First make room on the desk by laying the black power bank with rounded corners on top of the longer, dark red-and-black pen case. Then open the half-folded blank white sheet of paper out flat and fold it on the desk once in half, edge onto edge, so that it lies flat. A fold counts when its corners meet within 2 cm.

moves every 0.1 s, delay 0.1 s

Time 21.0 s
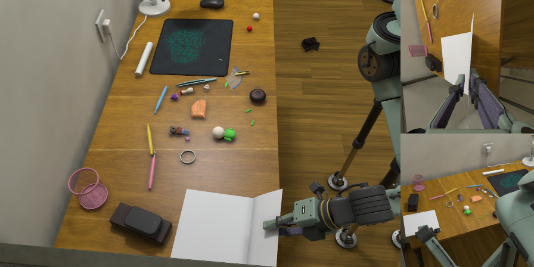C553 R527704336431571514570571487010e631715365

R501501500
hold
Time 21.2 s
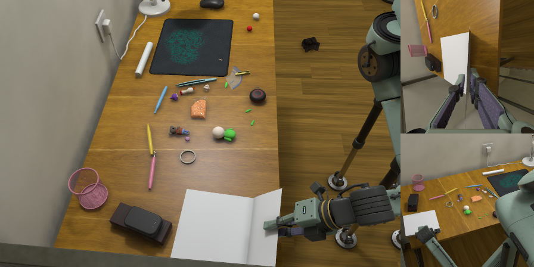C553 R527704336431571514570571487010e631716365

R500500500500500500490
hold
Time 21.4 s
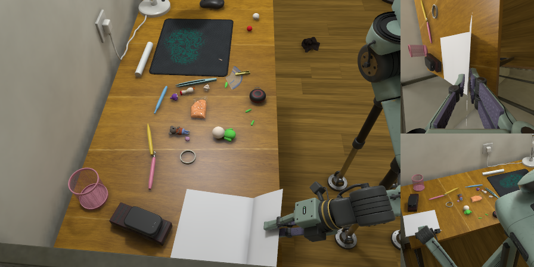C553 R527704336431571514570571487010e631716365

hold
hold
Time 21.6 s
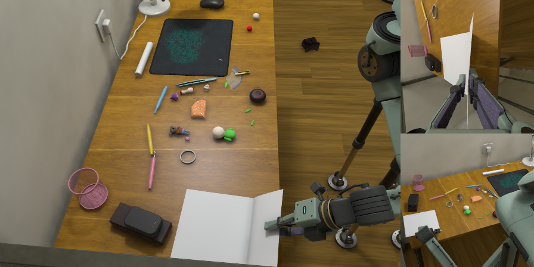C553 R527704336431571514570571487002e631716365

R499499500499500499500
R493495503498498493500
